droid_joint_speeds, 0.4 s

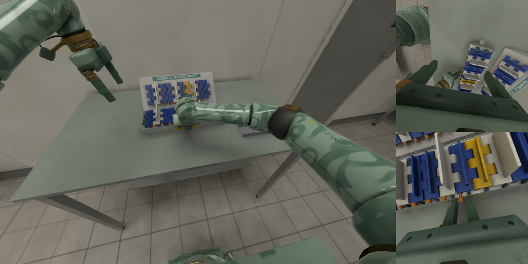R joints 83 16 -89 81 67 -84 96, 638 -52 903, 58 1 -82, 1 -100 -1, 20. L joints 105 22 -70 53 141 -133 -7, 617 175 1128, 0 -21 -98, 100 0 0, 110. Torso joints 306. Base. Head -11 46. Camera 158 -16 1343, 68 -14 -72, -20 -98 0

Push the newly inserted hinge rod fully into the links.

[-0.01, 0.08, -0.01, 0.21, 0.00, -0.11, 0.14, 0.77, 0.00, 0.00, 0.00, 0.00, 0.00, 0.00, 0.00, 0.00, 0.000, 0.000, 0.000, 0.000, 0.00, 0.00]
